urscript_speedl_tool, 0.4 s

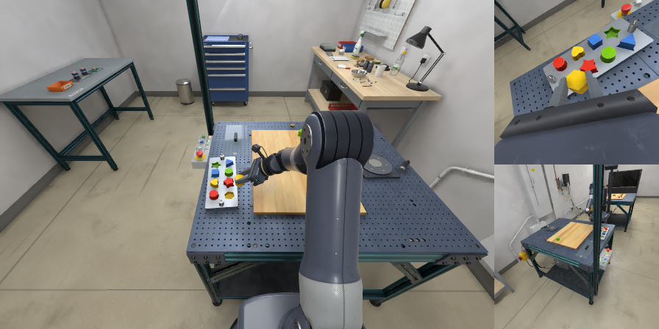R -28 577 538, -75 63 20, 25 0 97, 36. Base. Head 0 43. Camera 691, 0 68 73, 100 0 0

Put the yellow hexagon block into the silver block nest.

speedl(in_tool([-0.018, -0.068, 0.124, 0.13, 0.01, -0.10]), a=5)
rq_move(255)
set_base([0.000, 0.000, 0.000])
set_head([0.00, 0.00])
